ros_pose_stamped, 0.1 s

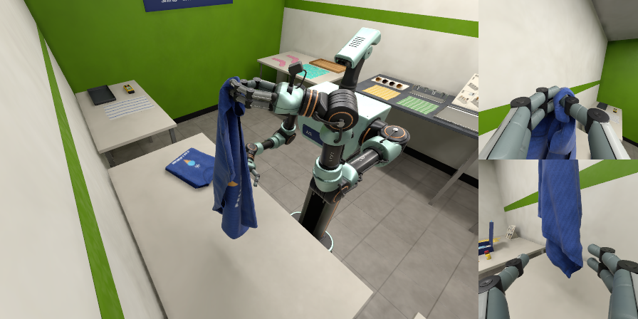R 489 -113 1131, 71 71 0, 71 -71 0, 90, tips 0 -54 146, 12 53 147, -12 53 147. L 633 43 1686, 64 -76 13, -77 -63 6, 0, tips 0 7 147, 12 -6 148, -12 -6 148. Base. Camera 912 438 1895, -44 -61 -67, -81 59 0
right_pose: {position: {x: 0.4890, y: -0.1132, z: 1.1310}, orientation: {x: -0.652, y: -0.270, z: -0.654, w: 0.271}}
right_gripper: {position: 0.0899}
right_thumb: {thumb_x: 0.0000, thumb_y: -0.0541, thumb_z: 0.1457}
right_index: {index_x: 0.0115, index_y: 0.0530, index_z: 0.1468}
right_middle: {middle_x: -0.0115, middle_y: 0.0530, middle_z: 0.1469}
left_pose: {position: {x: 0.6325, y: 0.0426, z: 1.6860}, orientation: {x: 0.606, y: -0.262, z: 0.670, w: 0.338}}
left_gripper: {position: 0.0000}
left_thumb: {thumb_x: 0.0000, thumb_y: 0.0072, thumb_z: 0.1466}
left_index: {index_x: 0.0115, index_y: -0.0057, index_z: 0.1478}
left_middle: {middle_x: -0.0115, middle_y: -0.0061, middle_z: 0.1475}
base: {forward: 0.0000, left: 0.0000, turn_left: 0.000}

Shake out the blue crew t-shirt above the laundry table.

right_pose: {position: {x: 0.4883, y: -0.1156, z: 1.1322}, orientation: {x: -0.649, y: -0.266, z: -0.659, w: 0.270}}
right_gripper: {position: 0.0904}
right_thumb: {thumb_x: 0.0000, thumb_y: -0.0548, thumb_z: 0.1456}
right_index: {index_x: 0.0115, index_y: 0.0539, index_z: 0.1467}
right_middle: {middle_x: -0.0115, middle_y: 0.0526, middle_z: 0.1470}
left_pose: {position: {x: 0.6338, y: 0.0405, z: 1.6817}, orientation: {x: 0.636, y: -0.212, z: 0.655, w: 0.349}}
left_thumb: {thumb_x: 0.0000, thumb_y: -0.0259, thumb_z: 0.1252}
left_index: {index_x: 0.0115, index_y: 0.0198, index_z: 0.1332}
left_middle: {middle_x: -0.0115, middle_y: 0.0195, middle_z: 0.1329}
